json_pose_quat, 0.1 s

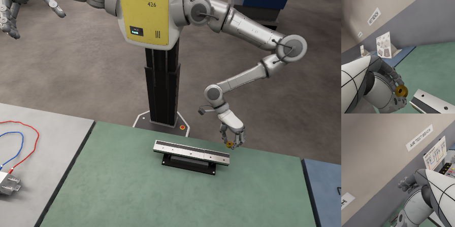R 561 -101 1511, 58 62 -53, 65 -74 -17, 104, tips 9 -10 133, 25 112 135, 7 113 135, -11 113 131. L 452 483 1014, 26 17 -95, -43 -86 -27, 21, tips 16 -32 134, 26 -70 136, 6 -67 135, -12 -63 132. Camera 911 333 1727, -60 -16 -79, -27 96 2
{"right": {"position": [0.561, -0.101, 1.511], "rotation": [0.237, -0.832, -0.267, -0.425], "gripper": 0.104, "thumb": [0.009, -0.010, 0.133], "index": [0.025, 0.112, 0.135], "middle": [0.007, 0.113, 0.135], "ring": [-0.011, 0.113, 0.131]}, "left": {"position": [0.452, 0.483, 1.014], "rotation": [0.113, -0.959, 0.239, -0.106], "gripper": 0.021, "thumb": [0.016, -0.032, 0.134], "index": [0.026, -0.070, 0.136], "middle": [0.006, -0.067, 0.135], "ring": [-0.012, -0.063, 0.132]}}

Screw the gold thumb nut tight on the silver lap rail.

{"right": {"rotation": [0.237, -0.831, -0.267, -0.425]}, "left": {"position": [0.470, 0.434, 1.025], "rotation": [0.097, -0.959, 0.241, -0.115], "gripper": 0.005, "thumb": [0.017, -0.053, 0.127], "index": [0.023, -0.054, 0.131], "middle": [0.006, -0.061, 0.133]}}
